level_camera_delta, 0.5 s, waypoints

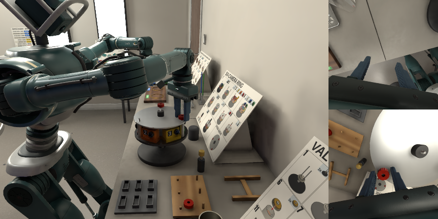R 57 322 737, 0 100 0, -61 0 79, 36. L -93 308 1103, 0 100 0, -49 0 -87, 62. Base. Camera 505, -1 37 93, 100 2 0

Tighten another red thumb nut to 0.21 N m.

R500500500500500500481 L500500500 B500500500
